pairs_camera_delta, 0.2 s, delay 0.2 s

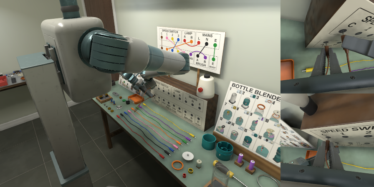R 90 -52 1418, 19 33 93, 52 76 -38, 12. L 86 18 1460, 73 65 22, 45 -20 -87, 11. Camera 1592, -7 -89 -45

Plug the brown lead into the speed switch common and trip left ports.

R: position x=+11 y=-4 z=+7 rotation rx=+0.0 ry=+0.1 rz=+0.0 grip=-12 | L: position x=+13 y=-6 z=+8 rotation rx=+0.2 ry=-0.2 rz=-0.3 grip=-11
